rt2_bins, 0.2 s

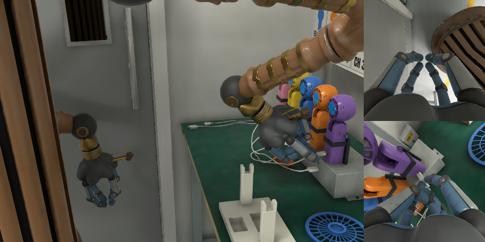R 615 -199 898, 61 -42 -67, -55 38 -74, 0, tips 0 35 115, 13 0 179, 0 -7 139, -8 -1 177. L 205 280 671, 16 0 -99, 34 -94 6, 16, tips 0 18 179, 18 0 178, 0 -18 179, -17 0 178. Base. Camera -193 -755 1386, 52 76 -38, 81 -58 -4

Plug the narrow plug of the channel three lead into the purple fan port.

0 127 127 129 132 135 133 255 128 128 128 128 128 128 128 128 128 128 128 128 128 128 128 128 128 128 234 128 128 128 128 128 128 128 128 128 128 128 128 128 128 128
